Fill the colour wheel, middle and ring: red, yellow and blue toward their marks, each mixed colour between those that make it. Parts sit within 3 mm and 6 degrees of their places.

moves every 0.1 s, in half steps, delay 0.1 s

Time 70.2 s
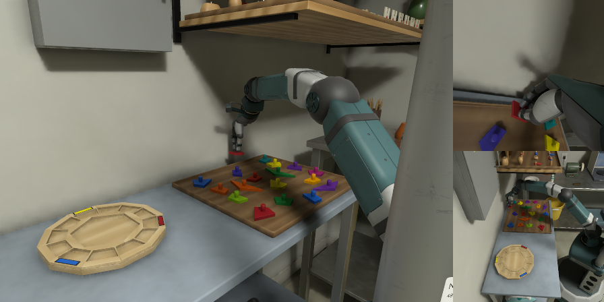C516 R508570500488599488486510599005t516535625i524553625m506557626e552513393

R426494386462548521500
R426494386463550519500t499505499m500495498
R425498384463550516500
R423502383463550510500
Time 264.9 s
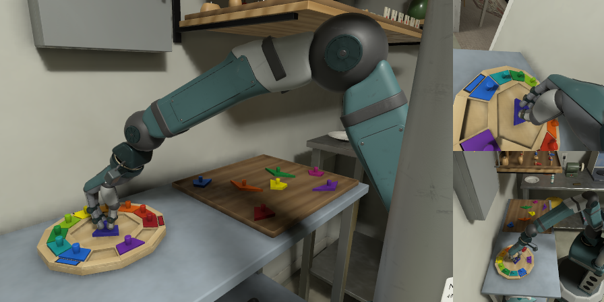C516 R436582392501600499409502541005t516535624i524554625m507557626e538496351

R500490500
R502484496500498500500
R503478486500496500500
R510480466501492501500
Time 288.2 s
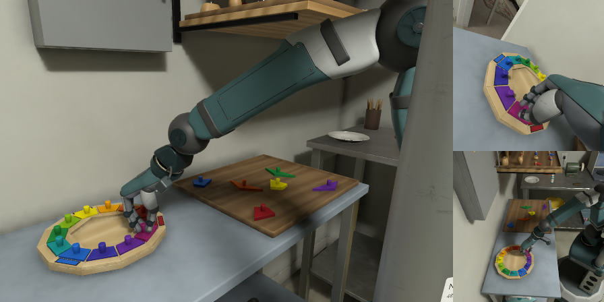C516 R457581389502600507406500535006t516535625i524555625m506556625e555490344

R499508501
hold
hold
hold
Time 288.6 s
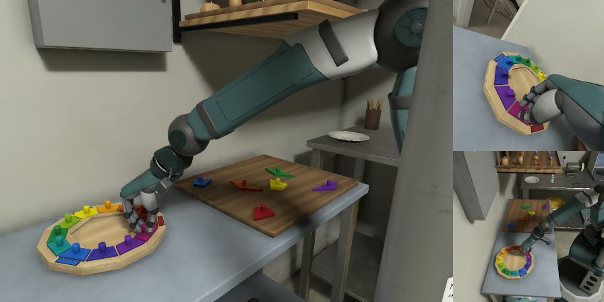C516 R457582389503600507406500535006t515534625i524554625m506555625e555490344

Rt501503499m500499500
R497502500t500501500m500501500
Rt500498500i500502500m500502500
Rt500496500i500505500m500505500
Rt500492499i500512500m500510500
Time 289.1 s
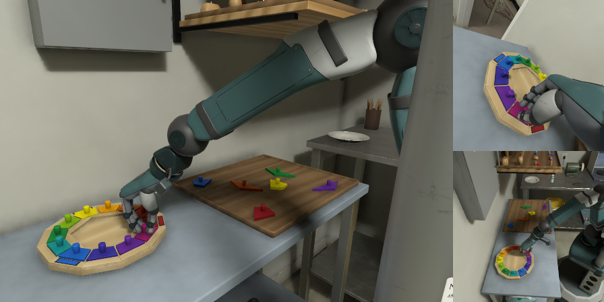C516 R457582389503600507406500535011t515530625i524556625m506557625e555490344

Rm500509500
Rt500497499
Rt500501500
hold
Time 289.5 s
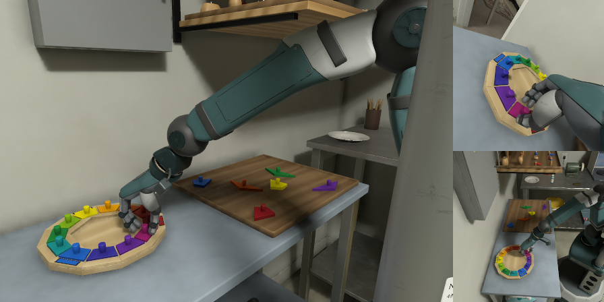C516 R457582389502600507406500535026t515526624i524566625m506566625e555490344

R501496501t500502500
R503484500
R506468500
R507452504500502500500
R512444513500504500500
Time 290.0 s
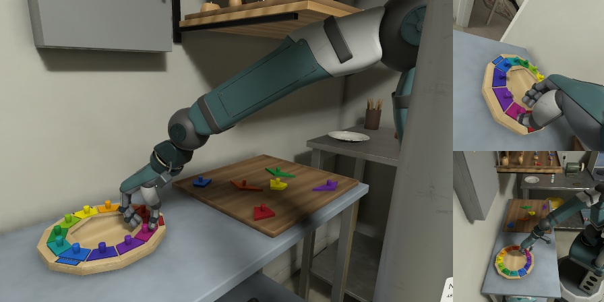C516 R458577389503600507407500536024t515527624i524566625m506566625e557489343

R512454513
R507476507500502500500
hold
hold
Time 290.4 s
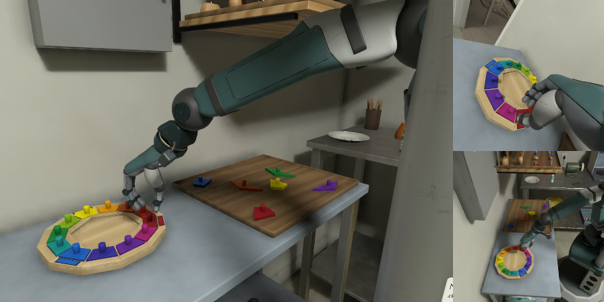C516 R459570391502600507407500537024t515527624i524566625m506566625e560489342

hold
R511500512499504499500
R523500525497510500500
R545500551494520500500
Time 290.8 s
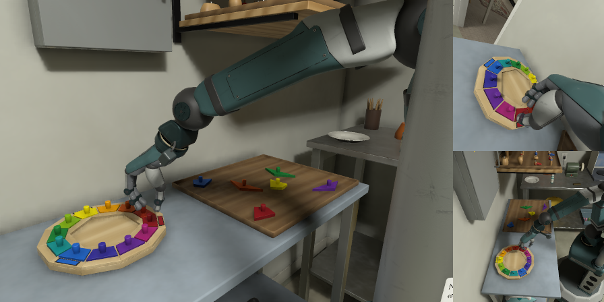C516 R460571393503600506408500539024t515527624i524566625m506566625e560489342

R564500574493530498500
R582502596490538498500
R592504608490544498500
R599504621492546500500
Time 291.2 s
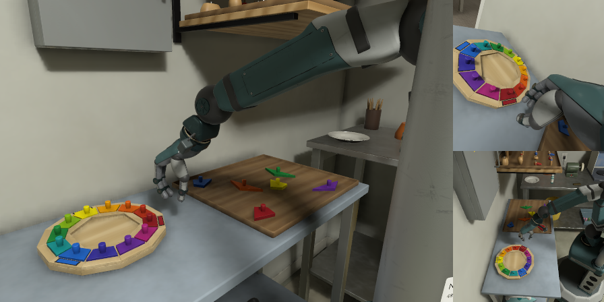C516 R476571410504600499421504561024t515527624i524566625m506566625e563488343

R602502627492546500500
R605498627490546498500
R609494625492546500500
R610494627492546500500
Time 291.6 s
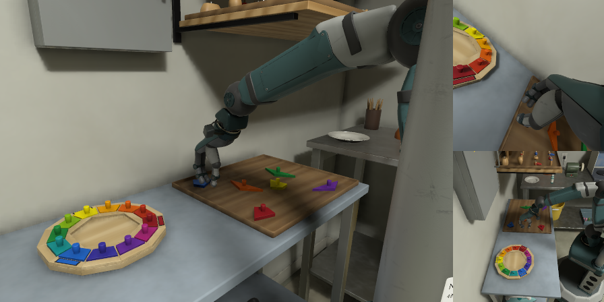C516 R492571431503600491442509581024t515527624i524566625m506566625e563489347

R606498623493544501500
R592504608493536501500
R575508586494528500500
R550508557497518500500
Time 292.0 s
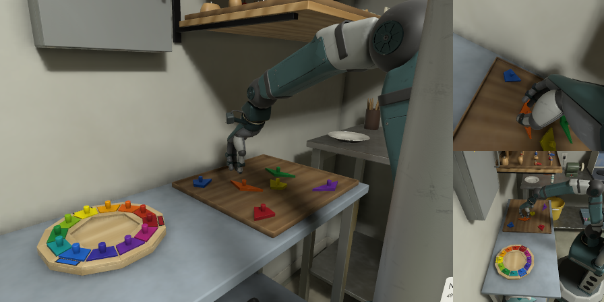C516 R512571454498599484468514594024t515527624i524566625m506566625e562492359

R530506532500510500500
R515502513
hold
R503500503
